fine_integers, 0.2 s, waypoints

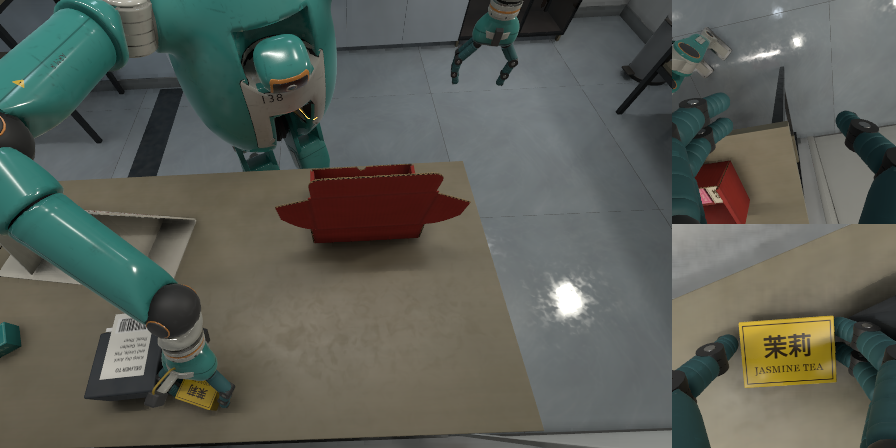R 559 -440 827, 25 -30 -92, -76 -65 0, 77, tips 0 -48 145, 12 45 147, -12 47 147. L 308 426 972, 0 0 -100, 70 72 0, 88, tips 0 53 145, 12 -52 147, -12 -52 147. Base. Camera 742 -234 1491, -45 25 -86, 53 85 -4
55903,-43959,82716,26577,-12195,5409,7675,0,-4767,14549,1151,4527,14678,-1152,4710,14662,30799,42580,97174,11834,29084,-54,8768,0,5297,14546,1152,-5177,14652,-1152,-5186,14674,0,0,0

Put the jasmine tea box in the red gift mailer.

55811,-44186,82637,26620,-12165,5414,6840,0,-4438,14549,1152,4081,14677,-1151,4254,14663,30809,42540,97194,11834,29085,-51,8814,0,5281,14542,1151,-5212,14650,-1151,-5221,14672,-6,18,-1
